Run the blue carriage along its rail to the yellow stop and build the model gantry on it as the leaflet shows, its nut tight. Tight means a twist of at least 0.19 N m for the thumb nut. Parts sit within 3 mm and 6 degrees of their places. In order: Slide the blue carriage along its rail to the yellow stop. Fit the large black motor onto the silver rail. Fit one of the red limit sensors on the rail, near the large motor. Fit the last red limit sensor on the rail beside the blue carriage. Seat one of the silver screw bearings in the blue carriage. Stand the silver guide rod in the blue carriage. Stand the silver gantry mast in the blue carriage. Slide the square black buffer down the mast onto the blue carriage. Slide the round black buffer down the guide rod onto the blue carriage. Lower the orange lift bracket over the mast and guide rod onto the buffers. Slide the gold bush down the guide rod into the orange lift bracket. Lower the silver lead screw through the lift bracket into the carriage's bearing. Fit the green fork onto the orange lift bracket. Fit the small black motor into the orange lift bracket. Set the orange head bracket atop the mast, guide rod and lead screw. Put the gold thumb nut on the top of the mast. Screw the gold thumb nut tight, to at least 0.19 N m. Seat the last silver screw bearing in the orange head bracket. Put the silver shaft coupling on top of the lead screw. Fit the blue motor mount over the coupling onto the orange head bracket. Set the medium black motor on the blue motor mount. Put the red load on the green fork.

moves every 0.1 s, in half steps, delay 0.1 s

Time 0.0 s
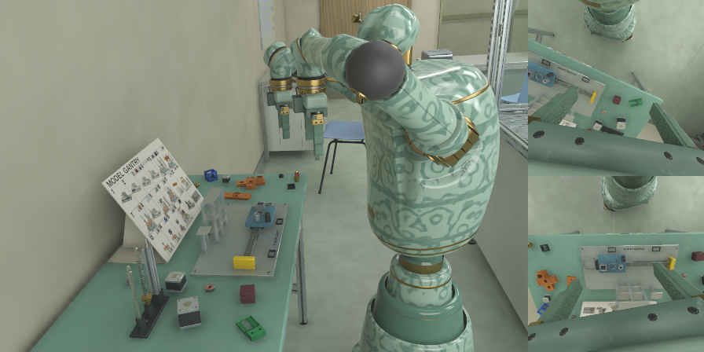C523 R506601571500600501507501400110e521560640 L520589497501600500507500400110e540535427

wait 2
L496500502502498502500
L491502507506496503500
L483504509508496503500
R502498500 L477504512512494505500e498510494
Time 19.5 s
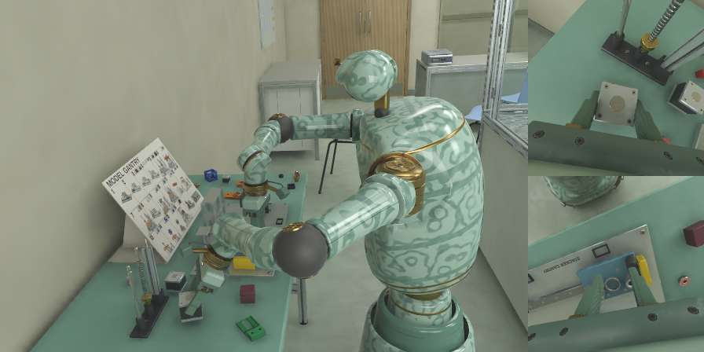C523 R483661522499600500473500404040e503603593 L439674466444582490482500598050e506606413

R523494610502554502500e527508602 L531462604500538500500
R525496612504554502500e532506600 L533466612498542502500
R527496612504556502500e540506597 L533468612500542502500
R525498612504556502500 L533470610500542500500
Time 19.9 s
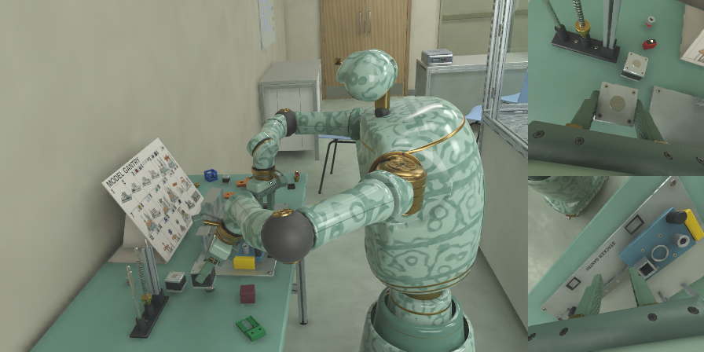C523 R488659549496600502433499426040e508605615 L445666490443582507513500599050e501602419

R527500612504556502500 L535470611500544500500e470484549
R527500612504556502500 L535470611500544502500e470484553
R525502612504556502500 L535470611500542502500e471486559
R525504612506554500500 L535472611500542500500e471488565
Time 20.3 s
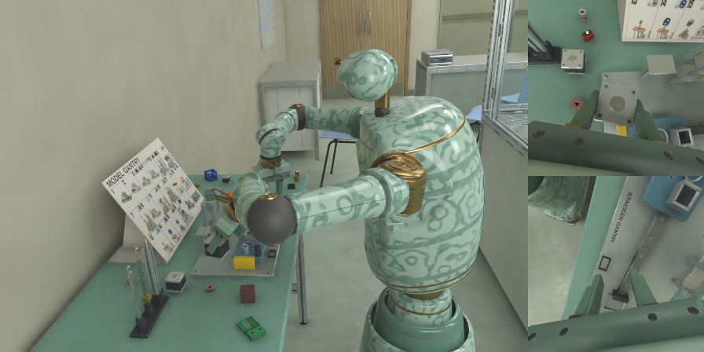C523 R493659573496600506408499460040e520606636 L453660515448582525544500590050e494599430

R528504614506554500500 L535472611500542500500e475486562
R528504614504556500500 L537478609502542500500e478496568
R527504612504556500500 L537484609502542502500e480502572
R527508610506554500500 L537496609500544502500e482504576
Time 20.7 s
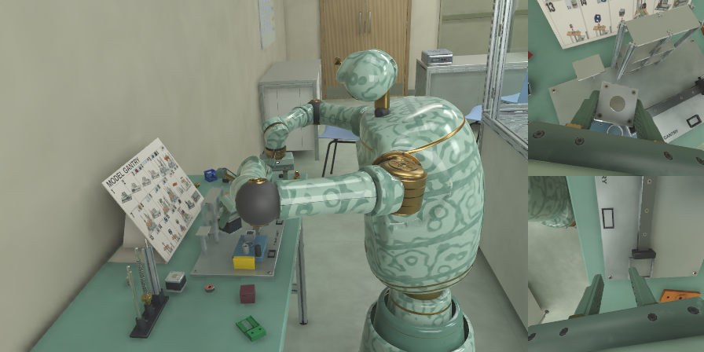C523 R498660595499600509400499496040e538607652 L459656537458582539567500574050e488597444

R527508612506556498500 L537502611500544500500e487506579
R529510612506556498500 L537504611502542500500e491514583
R529510610506554498500 L537506611502544502500e495518587
R527512610504554498500 L537506609502544502500e499518590
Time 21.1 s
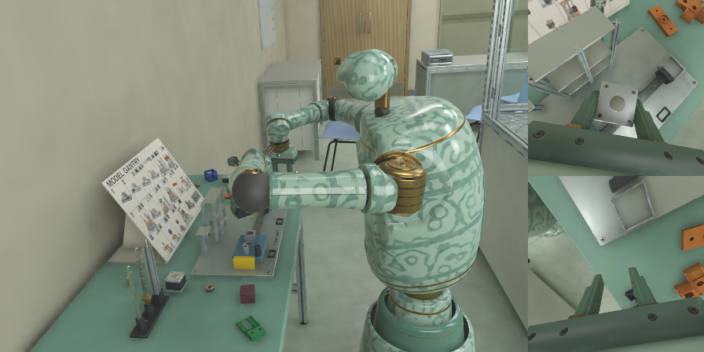C523 R504662620505599512407500537040e556607660 L468657562473582550588500548050e485599462

R527512608504554498500 L537506609500542500500
R529512610504554498500 L537506609500542500500
R529514608504554498500 L537508605502542500500
R527516606504554498500 L534510596502538502500
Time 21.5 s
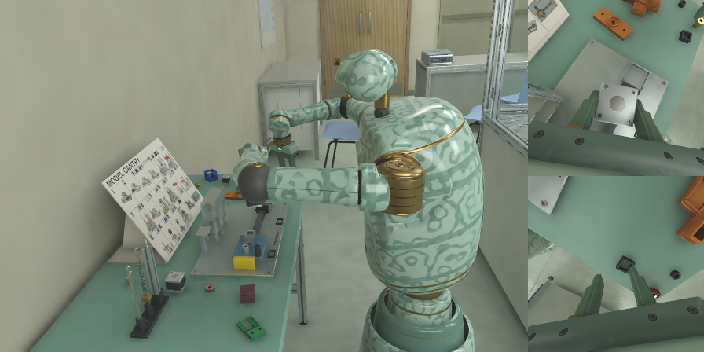C523 R510665647513599510434500575040e571607664 L477660590493582556599499513050e486603483

R527518604504552496500 L529514584502532502500
R524518596504548496500 L521516562502524500500
R521518585504544498500 L513516541502516500500
R517516565502536498500 L506514524502510502500
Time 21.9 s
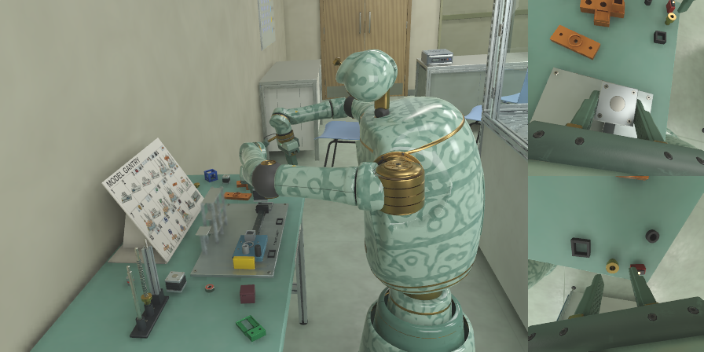C523 R515669667518598507463501593040e577607664 L483663605505582557600499491050e493610502

R514514549502526500500 L503512512500506502500
R507510532502514500500 L502510504500502500500
R503504516502508500500 L500506498
L500502498
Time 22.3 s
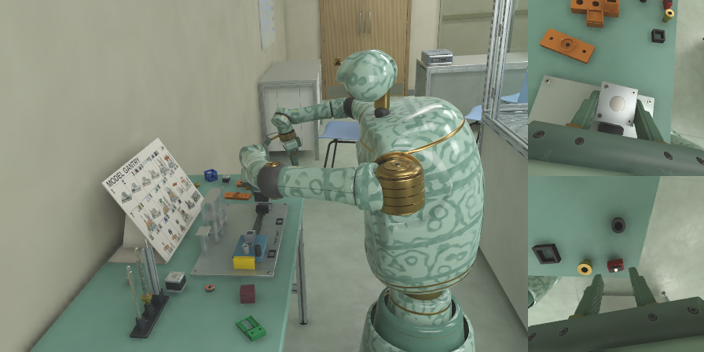C523 R517673679521598503484500599040e577608664 L484667609508582557599500486050e496612507

R502498500 L500500498
hold
hold
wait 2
L504502500502500498500
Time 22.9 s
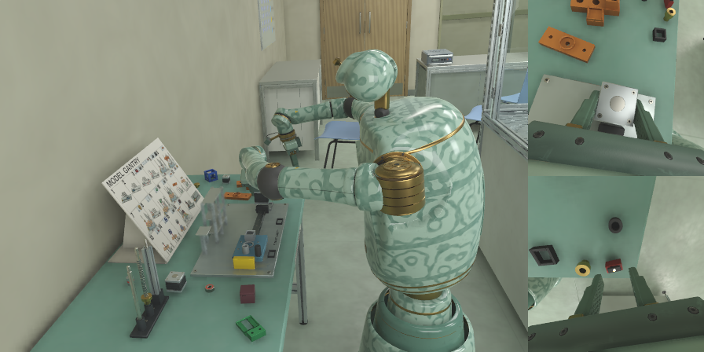C523 R518673680521598504485499599040e577608664 L484668609508582557599500486050e496613507

L506510500
L506514500502498498500
L504516500
L502514498
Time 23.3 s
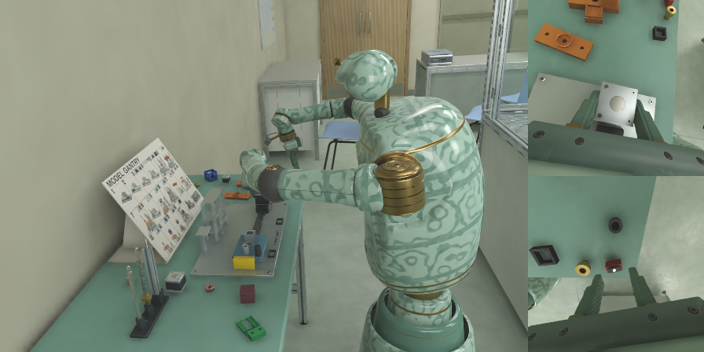C523 R518673679521598504485499599040e577608664 L485670609509581558599499487050e496615507

L502512498
L502508498
L500508500
hold
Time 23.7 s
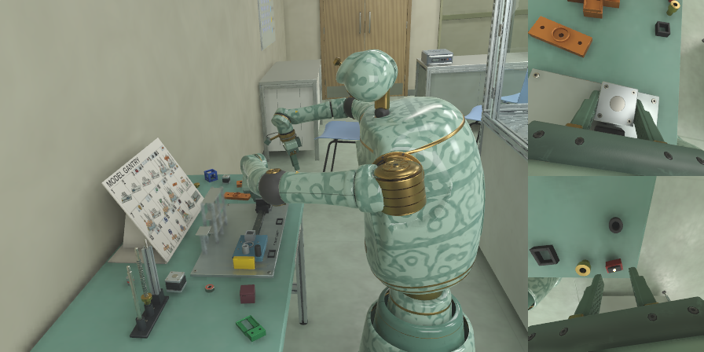C523 R518673679521598504485499599040e577608664 L485674609509581558599498487050e497617507

hold
hold
L500506500
L502510502
L502514502
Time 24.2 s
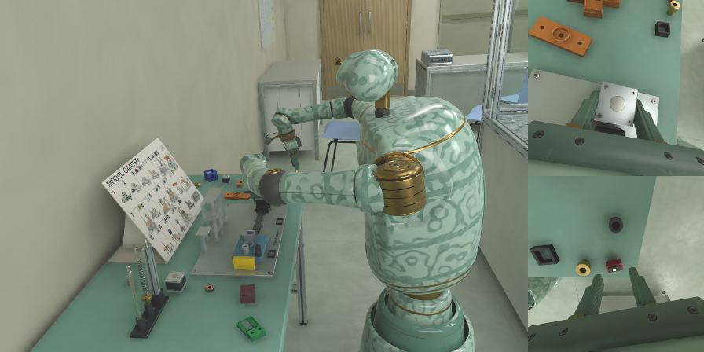C523 R518672679520598504485499599040e577608664 L485674609509581558599498487050e497617507

L502516504
hold
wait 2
L502512502
L502510502
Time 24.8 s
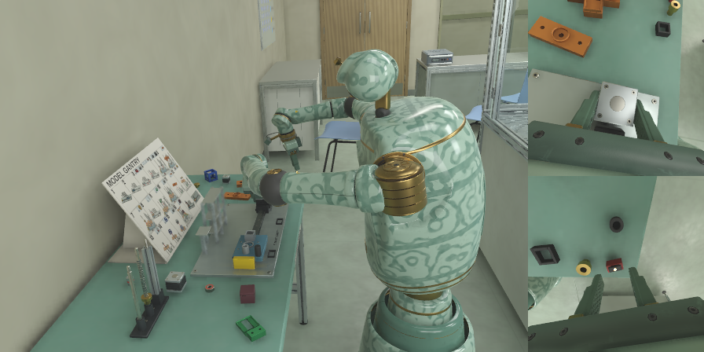C523 R518672679520598504485499599040e577608664 L485674609509581558599499487050e497618507

L502504500
L502498498
L502496498
L502494498
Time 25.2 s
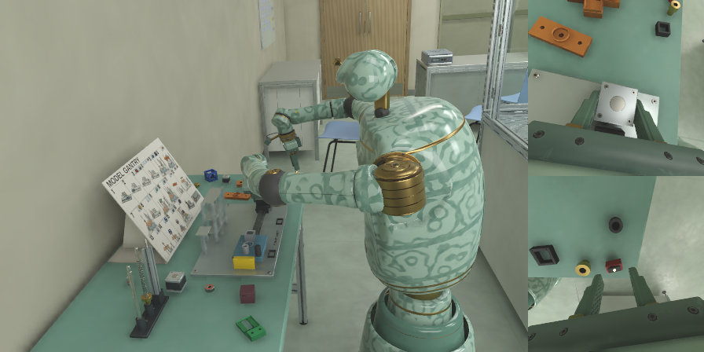C523 R518673680521598504485499599040e577608664 L485674609509581558599499487050e497617507

hold
hold
L502496498498500500510
L502496498498500500508
hold
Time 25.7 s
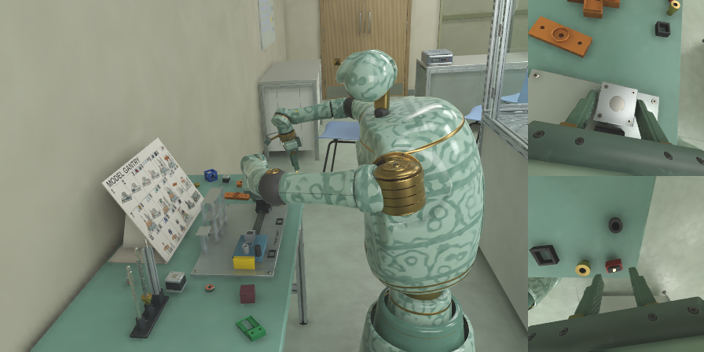C523 R518672679520598504485499599040e577608664 L485674609509581558599499487059e497617507

R500500500
R500504500 L500494496
R502512498 L499486490
R504522496 L498474480
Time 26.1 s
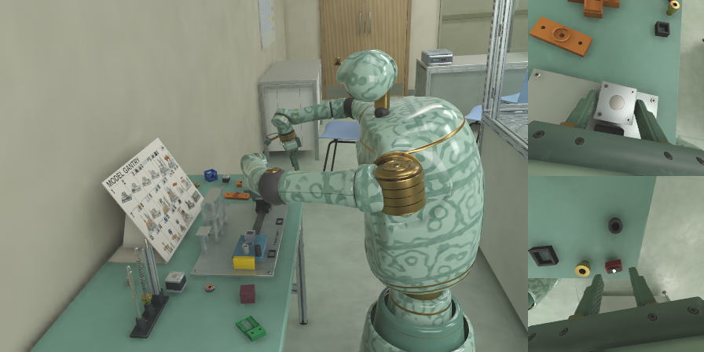C523 R517673680521598504485499599040e577608664 L485673609509581558599499487058e497616507

R504532496 L498460470
R504530498 L498458470
R504518500 L498470476
R504506500 L499482486
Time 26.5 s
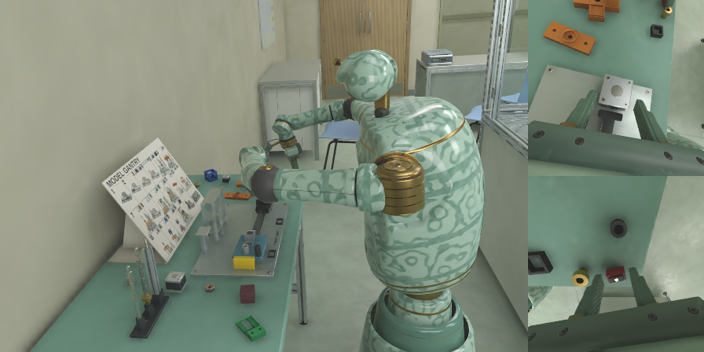C523 R518680679521598504485500599040e577609664 L484665603508581558599499487058e492612500

L501492494
hold
R500500500
R500500500498500500478
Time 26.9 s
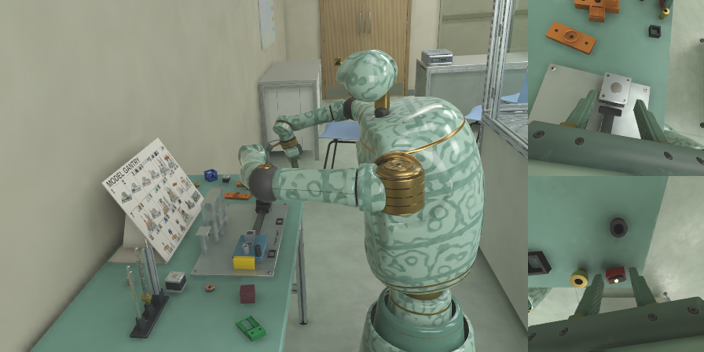C523 R519680679521598504485499599040e577609664 L484663602509581558599499487058e491610498

hold
hold
hold
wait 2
R502490498 L491486491500494500492
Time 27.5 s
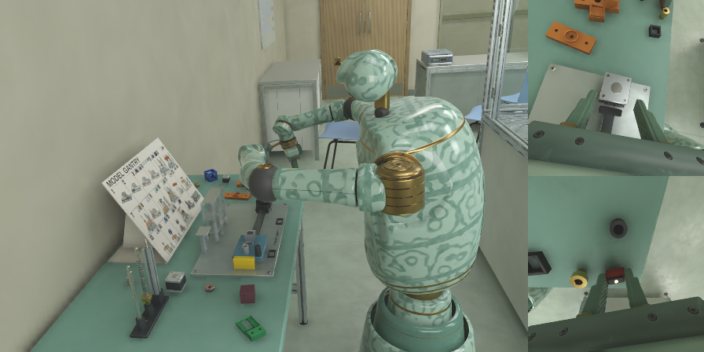C523 R518680679521598503485500599027e577609664 L484663602509581558599499487058e491610498

R500480496 L480470478500486500500
R499464490 L464452459498474500500
R498452480 L453438444496464500500
R495444466500502500500 L444428432496456500500
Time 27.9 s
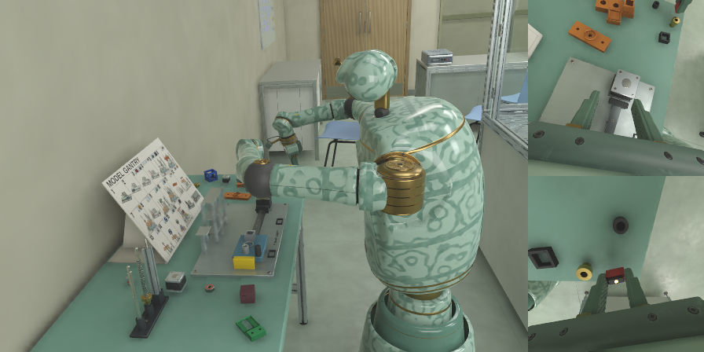C523 R518675678520598503485500599027e578608664 L478656595500582557600499502050e489605493

R492442456500504500500 L438428427496452500500
R489454445500506498500 L435434423496452498500
R486468433500506498500 L433442419494450497500
R486478427500506498500 L429460416494446497500
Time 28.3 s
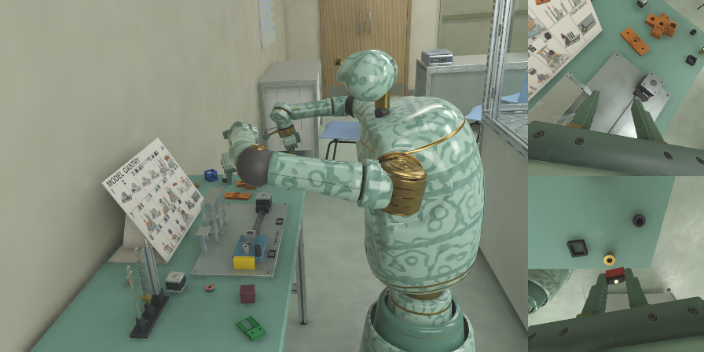C523 R516665669520598503488500599027e578606664 L466642581483583553594499533050e487592480

R484482423498506500500 L426476410494442499500
R484484423498506500500 L422490404494438497500
R485486421500506500500e474496498 L422496402496438496500
R484488423500506500500 L424502402496440496500
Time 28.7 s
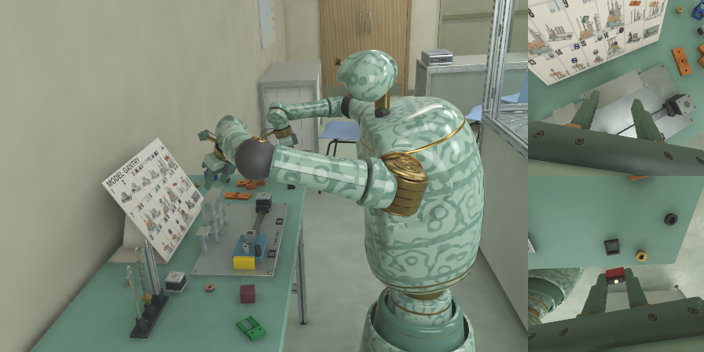C523 R513660650521598502493499600027e574607664 L447636559463586535567499574050e487584470

R484490423498506500500 L426510404496440494500
R483494421498506500500 L428528410496442494500
R485494421498506500500 L433544413498446496500
R486494423500506500500 L439560419498450496500
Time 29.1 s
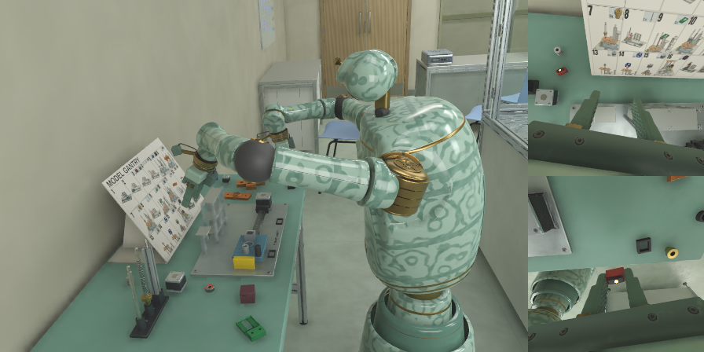C523 R509658633521598501498499600027e565607663 L431641538456589515529499596050e488583465

R486496423500506500500 L443570422498452494500
R484498423498506500500 L446576428500454496500
R483500421498506500500 L448576428500454496500
R486502423500508500500 L452572434500458496500
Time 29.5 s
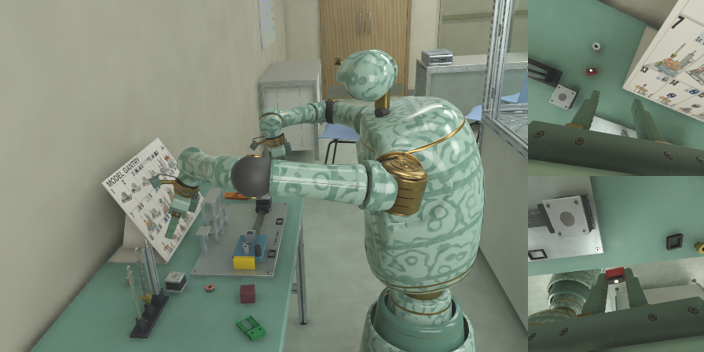C523 R506658615521598500503499600027e554609660 L418657521457590498493499600050e486592465

R486506423500508500500 L457566441500464498500
R486510423498506500500 L466554455500472498500
R486512423498506500500 L475542468500478498500
R486514425500506500500 L486528479500486500500
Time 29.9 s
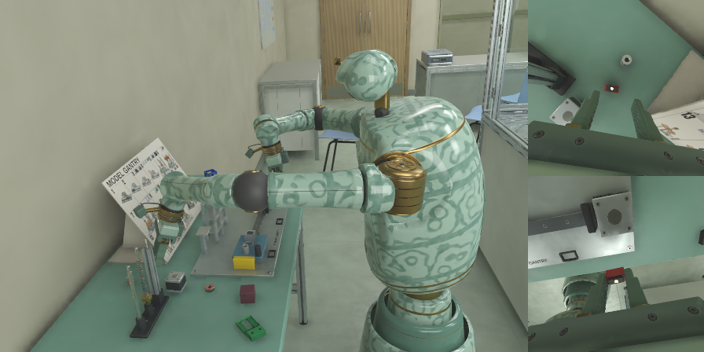C523 R502659598521598499508499600027e541613653 L410670509462592487467500595050e485602469

R484518427500506500500 L493516491500494500500
R486524433
R489530441498504500500 L500500500
R492530454498504502500
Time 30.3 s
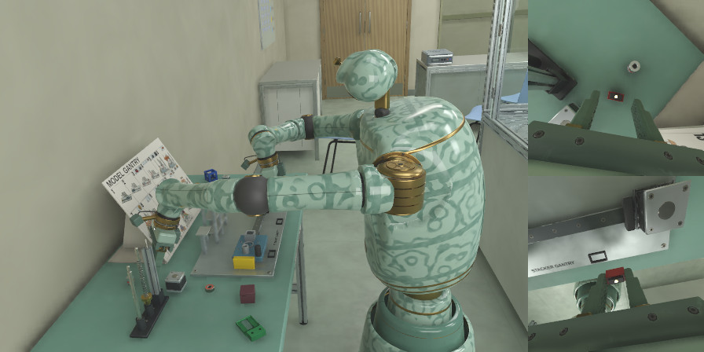C523 R499664583521598498512499599027e530618644 L408673507463592486463500593050e485606472

R496530470500504502500
R497524482
R499518492
R500512498
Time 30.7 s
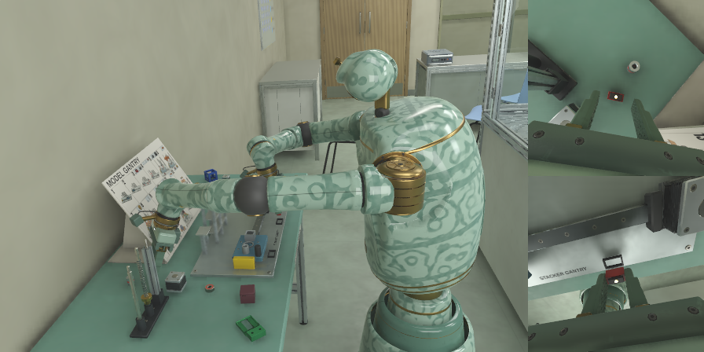C523 R498670577521598498514499599027e526623639 L408673507463592486463500593050e485606472

R502508500
R502506500
R502504500
hold
